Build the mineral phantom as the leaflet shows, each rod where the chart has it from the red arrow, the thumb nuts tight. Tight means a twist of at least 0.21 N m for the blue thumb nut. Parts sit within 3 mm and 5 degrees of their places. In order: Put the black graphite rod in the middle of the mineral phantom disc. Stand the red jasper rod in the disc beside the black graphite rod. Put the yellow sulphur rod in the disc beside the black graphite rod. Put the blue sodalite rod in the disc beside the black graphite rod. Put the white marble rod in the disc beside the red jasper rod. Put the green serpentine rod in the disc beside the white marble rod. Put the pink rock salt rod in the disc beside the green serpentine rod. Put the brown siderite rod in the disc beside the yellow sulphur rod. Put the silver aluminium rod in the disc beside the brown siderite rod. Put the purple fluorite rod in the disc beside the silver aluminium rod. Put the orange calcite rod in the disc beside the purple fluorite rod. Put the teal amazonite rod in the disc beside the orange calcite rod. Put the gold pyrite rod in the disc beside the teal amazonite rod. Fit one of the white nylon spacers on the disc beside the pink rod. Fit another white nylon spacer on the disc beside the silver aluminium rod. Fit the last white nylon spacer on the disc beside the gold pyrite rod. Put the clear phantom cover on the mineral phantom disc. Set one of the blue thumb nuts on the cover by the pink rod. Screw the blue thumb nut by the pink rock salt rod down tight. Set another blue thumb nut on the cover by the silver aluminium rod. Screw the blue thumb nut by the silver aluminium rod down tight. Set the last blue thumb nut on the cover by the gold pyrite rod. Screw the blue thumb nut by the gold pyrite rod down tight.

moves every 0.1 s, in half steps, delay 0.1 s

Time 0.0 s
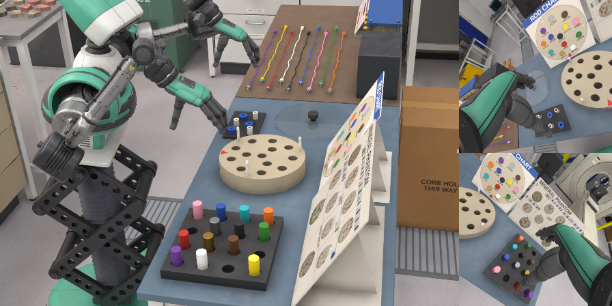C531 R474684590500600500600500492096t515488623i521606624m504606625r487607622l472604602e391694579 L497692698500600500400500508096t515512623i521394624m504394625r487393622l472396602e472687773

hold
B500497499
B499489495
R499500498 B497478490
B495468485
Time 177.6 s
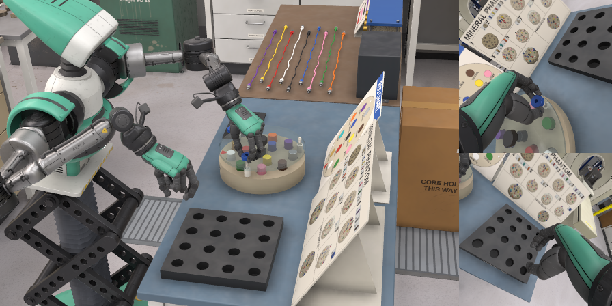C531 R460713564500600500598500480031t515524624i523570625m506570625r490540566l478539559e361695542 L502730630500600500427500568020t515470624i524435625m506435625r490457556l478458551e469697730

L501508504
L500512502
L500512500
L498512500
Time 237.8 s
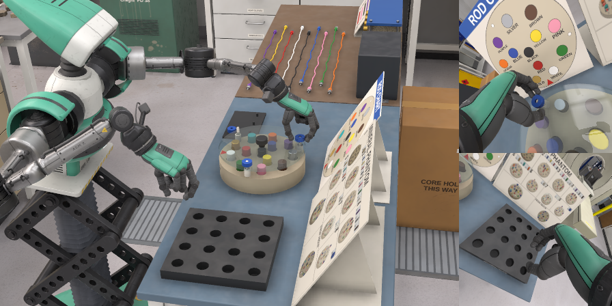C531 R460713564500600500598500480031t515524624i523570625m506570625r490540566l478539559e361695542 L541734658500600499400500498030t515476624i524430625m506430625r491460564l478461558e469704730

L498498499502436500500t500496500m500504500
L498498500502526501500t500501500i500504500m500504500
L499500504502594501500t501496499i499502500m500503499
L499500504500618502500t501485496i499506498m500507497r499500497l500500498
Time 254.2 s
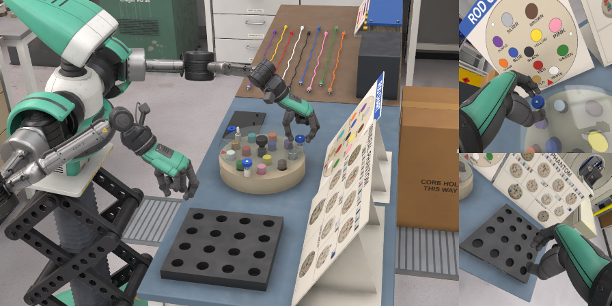C531 R460713564500600500598500480031t515524624i523570625m506570625r490540566l478539559e361695542 L541735658500600499400500496032t515477624i524429625m506430625r490460564l478461558e469706729

L500498500502444500500t500496500i500504500m500505500
L498498499502534500500t500496500i500504500m500505500
L499500502502598501500t500496500i500504500m500501500
L497500505500618502500t500499500i500499500m500501499e494514590
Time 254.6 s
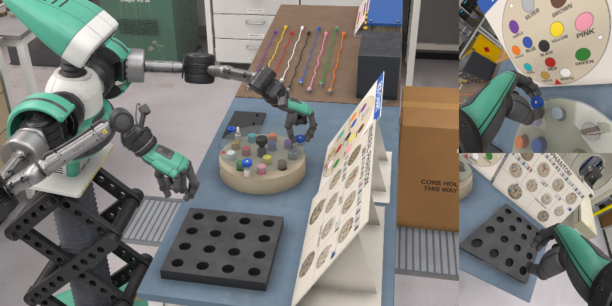C531 R460713564500600500598500480031t515524624i523570625m506570625r490540566l478539559e361695542 L541735658500600500402500479023t516472624i524435625m506434626r490460566l478461560e470704720

L497500503500622500500t500489497i499504499m500506497r500499498l501500499
L498500500500622500500t500479493i498509497m500512495r500500497l501500497
L500498500498622500500t500477491i498512496m500513495
L500498500498618500500t500478492i498512496r500500497
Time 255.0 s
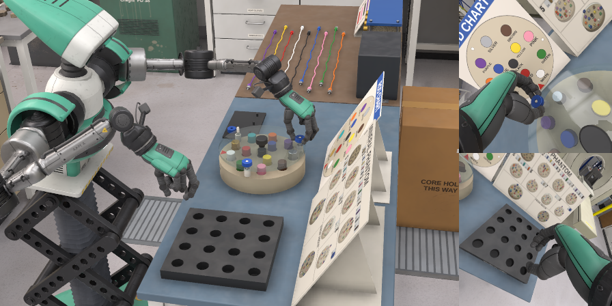C531 R460713564500600500598500480031t515524624i523570625m506570625r490540566l478539559e361695542 L541735658500600502418499558020t516470624i523435625m506435625r490460564l479461558e468707734

L500498500496608501500i499511497r500500497l500500498
L500498498498594500500m499512496l500500498
L500498498500582500500i499510497m499511496r500500497l501499498
L500498498500562500500t500489497i499505499m500506498r500500499l501500500
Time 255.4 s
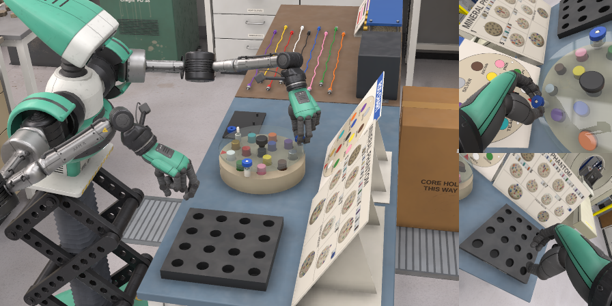C531 R460713564500600500598500480031t515524624i523570625m506570625r490540566l478539559e361695542 L541735658500600500476500597019t516471624i524437625m506436625r491460561l479461555e469706727

L498498499500532500500t500499500i499499500m501500500r500500501l500500501
L500498500500492500500t500501500i500498500m501498500
L500500500502454500500i500497500m500497500
L498500500500430500500t500500499i500497500m500497500e495532583
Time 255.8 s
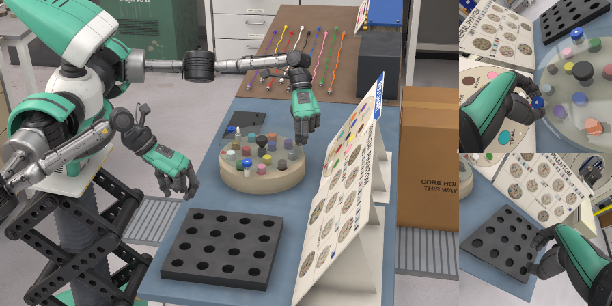C531 R460713564500600500598500480031t515524624i523570625m506570625r490540566l478539559e361695542 L541735658500600500489500599024t516474625i524435625m507434625r491460561l479460556e470702719

L498500500500414500500t500501499i500497500m500497500
L498500499500400500500t500502500e489520558
L500500498500388500500t500503500m500498500r500500501l500500501
L500498498500382498500i500499500r500500502l500500502
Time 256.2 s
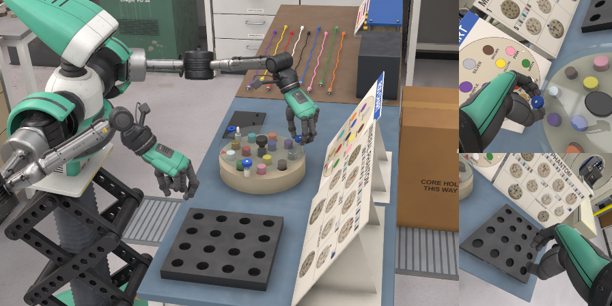C531 R460713564500600500598500480031t515524624i523570625m506570625r490540566l478539559e361695542 L541735658499600501433499575028t516475624i524432625m507431625r491460562l479460556e468707733

L500498500500380498500t499501500i500498500
L500498498500380500500m500499500r500500502l500500502
L502498500502378500500t499496500i500504500m500505500r499499503l500501502
L502498500502378500500i500503500m500505500
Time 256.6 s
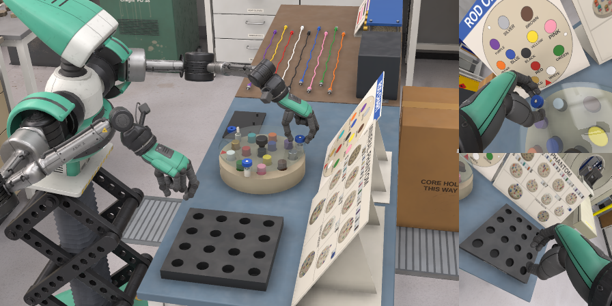C531 R460713564500600500598500480031t515524624i523570625m506570625r490540566l478539559e361695542 L541735658499600499400499503031t515476624i524430625m507430625r491460564l479460558e469707730

L500498500502398500500t500496500i500504500
L498498500502442501500t500497500i500504500m499500500
Lt500497500
Lt500501500i500499500m500502499
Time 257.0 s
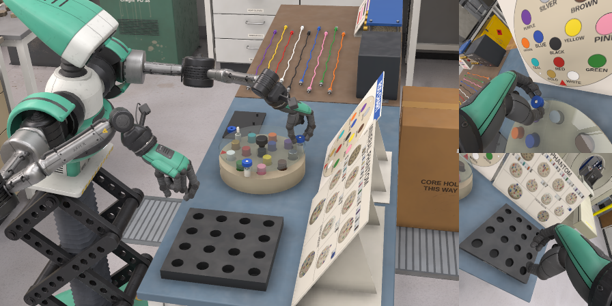C531 R460713564500600500598500480031t515524624i523570625m506570625r490540566l478539559e361695542 L541735658500600499414500449023t515472624i524435625m506433626r490459566l478461560e469704713

L499500502502500500500t501491498i499503499m500507498r500500499l501499499
Lt502481494i498509497m500511496r500500497l501499497
L498500500500504500500t502477492i498511497m499513495
L500500500500542500500t502483495i499508498m500509497r500500497
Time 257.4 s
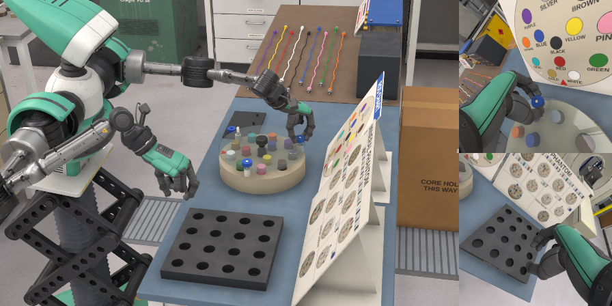C531 R460713564500600500598500480031t515524624i523570625m506570625r490540566l478539559e361695542 L541735658500600500414500449020t515470624i524435625m506434625r490459564l479460558e469704712

L500500502500586500500t501485495r500500497l501500498
L499500502500614500500t501484495l500500498e499518601
L500500502499620502500t501482494i499508497m500510496r500500497l500500498
L500500500499622502500t501480493i498509497r500500497l500500498
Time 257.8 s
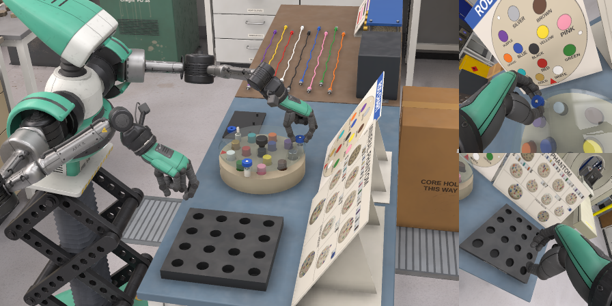C531 R460713564500600500598500480031t515524624i523570625m506570625r490540566l478539559e361695542 L541735658500600501400500504020t516470624i524436625m506435625r490460561l479460555e469707725

L500498500498622500500l500499498
L500498500498620499500r500499497l500499498
L500498500498616500500t501481493l500499498
L500498498498604500500
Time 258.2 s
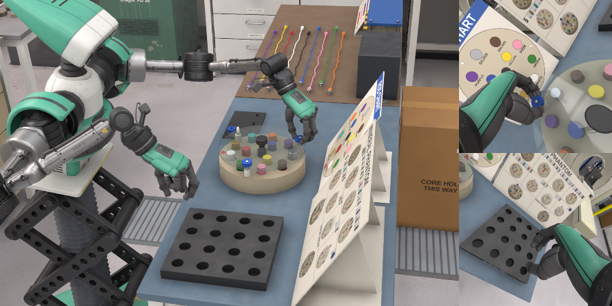C531 R460713564500600500598500480031t515524624i523570625m506570625r490540566l478539559e361695542 L541735658500600501435499576020t516470624i523436625m506435625r490459558l478459553e468709733

L500498498498590500500
L501498498498578499500t501482494r500499499l500499499
L500498498500558498500t500491498i500504499m500504499
Lt499500500i500499500m500499500r500500501l500500501
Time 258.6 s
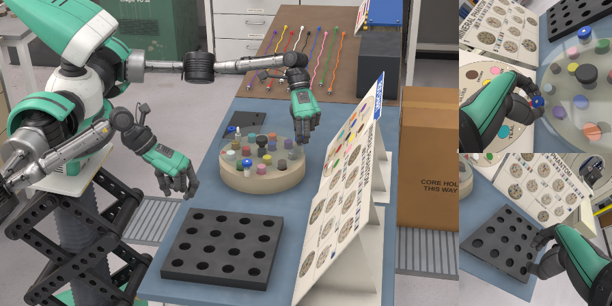C531 R460713564500600500598500480031t515524624i523570625m506570625r490540566l478539559e361695542 L541735659500600500489500599020t516471624i523436625m506436625r490458557l478459551e469705722

L500500498502488500500t499500500m500498500r500501501l500501501
L500500500500452502500t499500500i500498500m500497500
L498500500500430500500t500500499i500497500m500497500e496536581
L498500500500416500500t500501499i500496500m500497500
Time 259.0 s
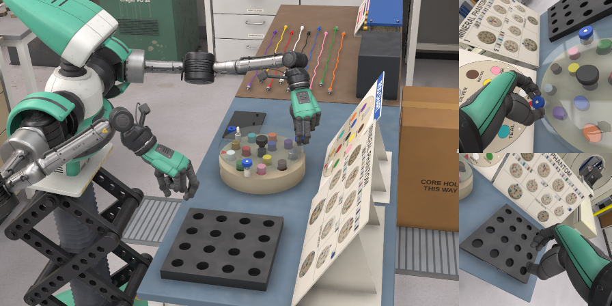C531 R460713564500600500598500480031t515524624i523570625m506570625r490540566l478539559e361695542 L541735658500600500476500597025t515473624i523434625m506433625r490459557l478459552e469705722

L496500499500402500500t501502499
L498500499500388500500i500499500m500498500r500500501
L498498499500382500500t500502500r500501504l501502503
L500498500500380500500t500501501i500499500
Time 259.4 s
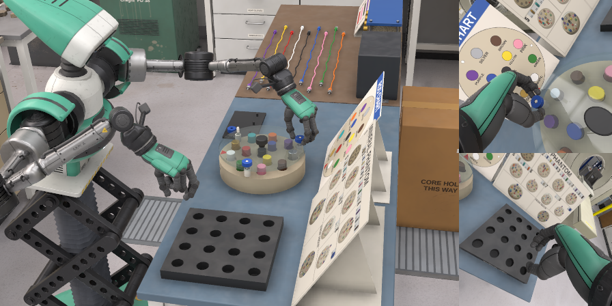C531 R460713564500600500598500480031t515524624i523570625m506570625r490540566l478539559e361695542 L541735658500600501420499560029t515475623i523431625m506431625r490459558l478459552e468709734

L502498500500380498500t500501501l501501505
L502498500500378500500t500497501i500503501m500504500r500500506l501500505e508478422
L501498498500378500500i500503501r500500505
L500498498502420500500t500496500i500503500m500504500
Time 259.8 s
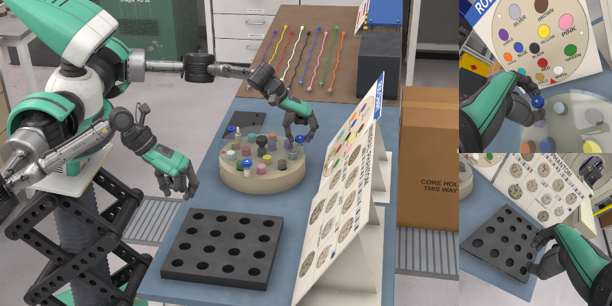C531 R460713564500600500598500480031t515524624i523570625m506570625r490540566l478539559e361695542 L541735658500600499402499482028t515475624i523432625m506432625r490460564l479461558e469706726

L498500500504506499500t500496500i500505500m500504500l500500501
L499500502502582501500t500496500m500501500
L497500505500616502500t500497499i500501499m500502499e495516592
L497500503500622502500t500486496i499505498m500506498r500499498l500500498
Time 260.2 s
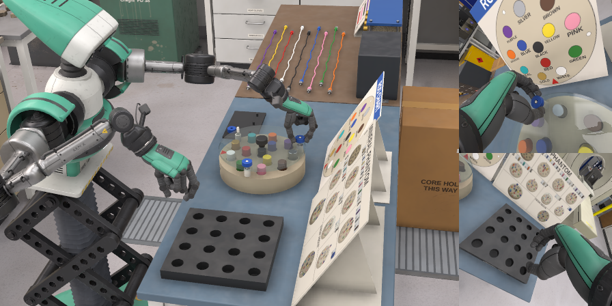C531 R460713564500600500598500480031t515524624i523570625m506570625r490540566l478539559e361695542 L541735658500600500400500493022t516472625i524435626m506434625r490460566l479461560e469706723

L499500502500622500500t501477492i498510496m499511495r500500497
L500498500498622500500t500477491i498512496m499512495l501500497
L500498500498620500500t500477492i498513496m500513495r500500497l501499497
L502498500498612500500r500500497
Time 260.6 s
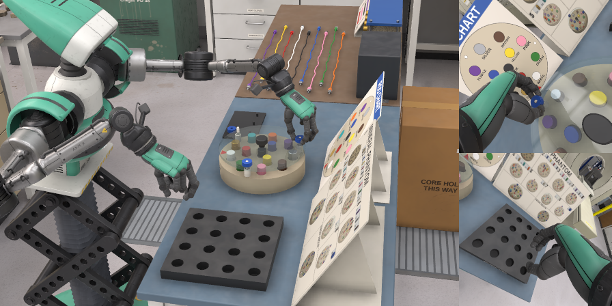C531 R460713564500600500598500480031t515524624i523570625m506570625r490540566l478539559e361695542 L541735658500600501428499569019t517469624i523436625m505434625r490460563l479461557e468708734

L502498500498596500500t499477492r500500497l500500498
L502498500498584500500t499478492i499510497r500500497l500500498
L502498500498572500500t499484495i499507498m499508497r500500498
L501498498498544500500t500495499i500502500m500502500r500500501l500499500
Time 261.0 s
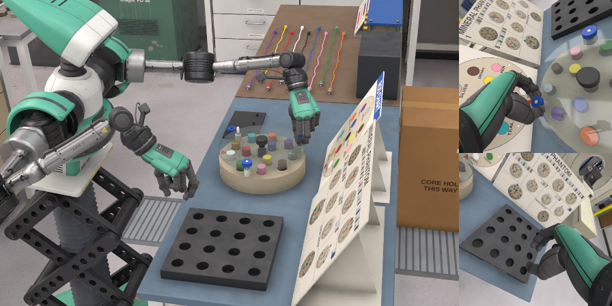C531 R460713564500600500598500480031t515524624i523570625m506570625r490540566l478539559e361695542 L541735659500600501483499599019t517470624i523437625m507435625r491460560l479460554e469706724

L500498498498510500500t500501500i500499500m500499500l500500501
L500498500500468500500t499501500i500499500m500498500
L500500500500438500500t499501500i499498500m500498500e498534579
L498500500500420500500t499501500i499497500m500497500
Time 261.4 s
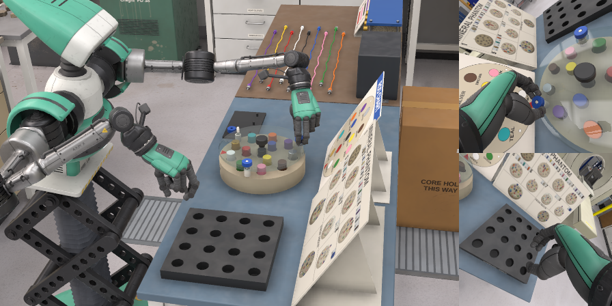C531 R460713564500600500598500480031t515524624i523570625m506570625r490540566l478539559e361695542 L541735658500600501482499598024t517473624i524435625m506433625r491460561l479460555e469704721

L498500499498406500500t500502500i499496500m500497500
L499498496498392500500t498497500i501499500m500502500r499500505l500501505
L498498499498384500500t498495500i501499500m500504500
L498498499500394500500i501499500
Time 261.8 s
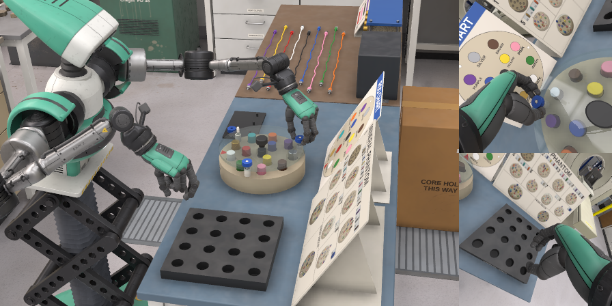C531 R460713564500600500598500480031t515524624i523570625m506570625r490540566l478539559e361695542 L541735658500600501425499566026t516473625i523432625m506432625r490460564l479461557e468708734

L500498498500466500500t500499499i500499500m500499500
L499498496500544500500t502490497i499505499m500505498r500499499l501499499
L500500502500592500500t504479493i499510498m500510496r500500497l501500497
L500498500500596500500t502480494m500509497r500500498l501500498
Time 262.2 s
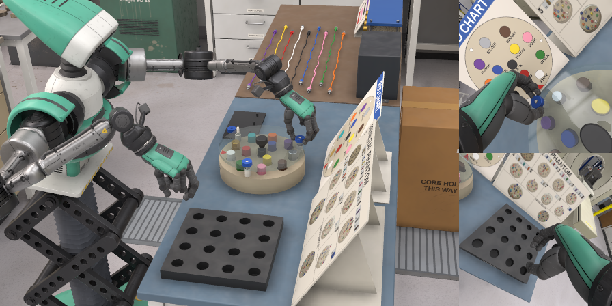C531 R460713564500600500598500480031t515524624i523570625m506570625r490540566l478539559e361695542 L541735658500600501419499558022t515470624i523433625m506434625r490460565l479461559e468708734

L500498498498564500500t499495499i501500500m500502499r500501500l500500501
L499498496498520500500t498503500i500496500m500498500r500500502l500500502e501494496
L500498498500462500500t498504500i500495500m500497500
L500498498502418500500t498503500i500495500m500496500l500500501
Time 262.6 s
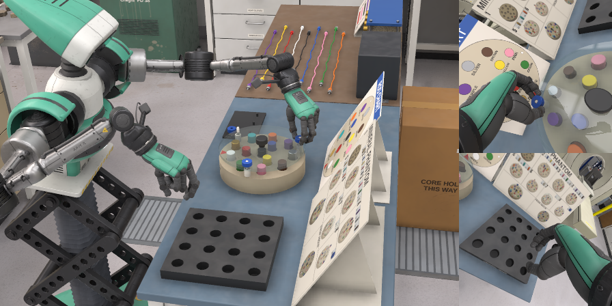C531 R460713564500600500598500480031t515524624i523570625m506570625r490540566l478539559e361695542 L541735658500600500443500582024t516472624i524433625m506433625r490460565l479461559e468708733

L500500500500394500500t499502500
L500500500500388498500t500502500i500500501
L500500500500386498500t500503500
L500498498502386500500t500497500m500502500e508478430
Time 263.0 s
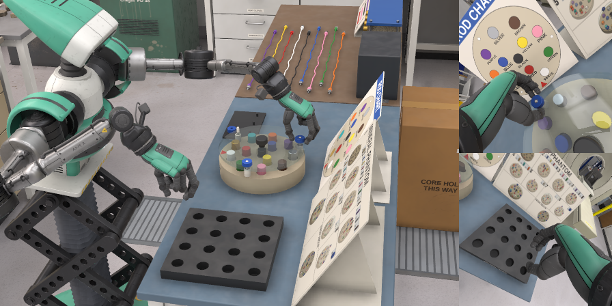C531 R460713564500600500598500480031t515524624i523570625m506570625r490540566l478539559e361695542 L541735658500600500403500525030t515475624i524429625m506430625r490460566l478461560e468707733

L500498498502386500500t500495500i500506500m500507501
L500496500504394499500t500490500i500511500m500511501
L498498500502430500500t500496500i500506500m500504500
L498498500502468500500t501499500i500502500
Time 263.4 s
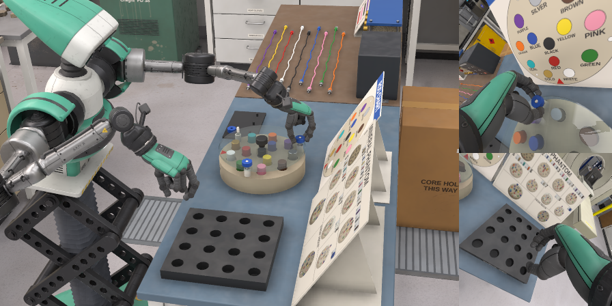C531 R460713564500600500598500480031t515524624i523570625m506570625r490540566l478539559e361695542 L541735658500600499411499454021t514471625i524435626m506435627r490460566l478461560e470703717

Lt502490497i499505498m500506497r500500499l501500499
Lt503480493i498510496m499511495r500500497l501500497
Lt503474490i498513495m499514494
Lr500500497l501500497
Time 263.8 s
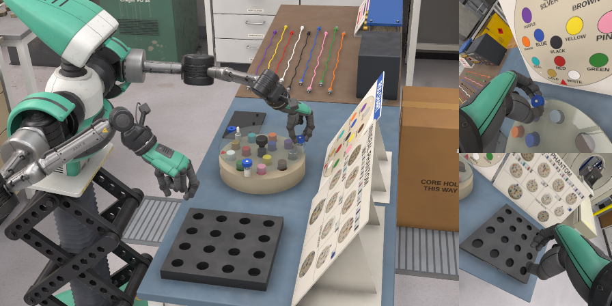C531 R460713564500600500598500480031t515524624i523570625m506570625r490540566l478539559e361695542 L541735658500600500414500448017t515468624i524436625m506436625r490460564l479461558e469702713

L499498502500504500500t502473489i497515495m500515494r500500497l501500497
L499498502500524500500i497515495
L500498502500546500500t502473489m500515494r500500497l500500498
L500498502500558500500t502474490i497515495m500515494r500499497l500500498
